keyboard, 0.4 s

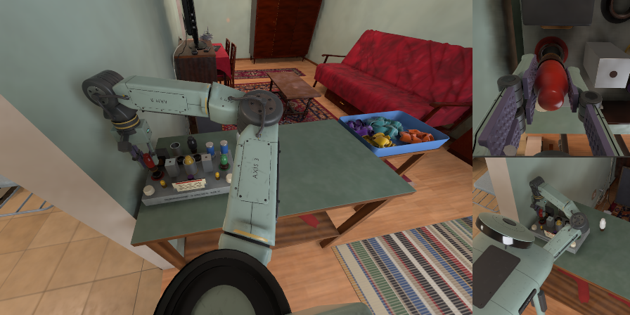R -304 398 378, 0 100 0, 98 0 19, 28. Base. Camera 530, 0 71 70, 100 0 0

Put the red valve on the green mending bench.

> d1 r22 w2 e5 x8
